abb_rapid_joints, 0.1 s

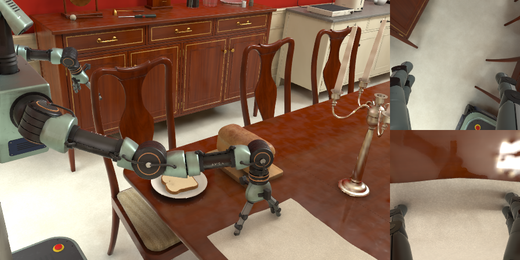R joints 62 38 33 11 -95 -33, 575 -640 771, 1 -13 -99, 100 1 1, 126, tips 0 -84 140, 12 83 141, -12 83 141. L joints -6 87 119 62 -73 146, 479 480 811, 38 20 -90, 40 -92 -4, 126, tips 0 75 145, 12 -74 147, -12 -74 147. Torso joints 519. Camera -162 -1260 1584, 53 70 -47, 81 -58 5
T_ROB_R: MoveAbsJ [62.2,38.2,32.9,10.9,-95.4,-33.0], vmax, fine, tool0;
T_ROB_R: g_MoveTo 126.1;
T_ROB_R: Set_thumb [0.0,-84.2,140.3];
T_ROB_R: Set_index [11.5,83.3,141.2];
T_ROB_R: Set_middle [-11.5,82.9,141.4];
T_ROB_L: MoveAbsJ [-6.1,86.7,118.8,61.8,-72.8,145.9], vmax, fine, tool0;
T_ROB_L: g_MoveTo 126.1;
T_ROB_L: Set_thumb [0.0,75.1,145.5];
T_ROB_L: Set_index [11.5,-74.1,146.5];
T_ROB_L: Set_middle [-11.5,-74.1,146.5];
Set_torso [519.3];

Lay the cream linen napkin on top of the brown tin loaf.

T_ROB_R: MoveAbsJ [62.9,38.0,31.8,14.2,-97.8,-32.8], vmax, fine, tool0;
T_ROB_R: Set_thumb [0.0,-83.2,140.3];
T_ROB_R: Set_index [11.5,81.7,142.0];
T_ROB_R: Set_middle [-11.5,83.4,141.1];
T_ROB_L: MoveAbsJ [-5.5,85.7,118.8,61.4,-73.7,145.4], vmax, fine, tool0;
